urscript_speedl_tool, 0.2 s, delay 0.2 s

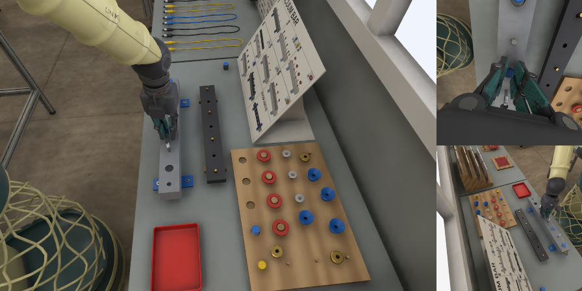R -153 587 504, 0 100 0, 100 0 -8, 15. Camera 668, -2 80 60, 100 3 0

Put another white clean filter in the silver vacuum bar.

speedl(in_tool([-0.002, 0.002, 0.002, 0.00, 0.00, 0.00]), a=5)
rq_move(255)
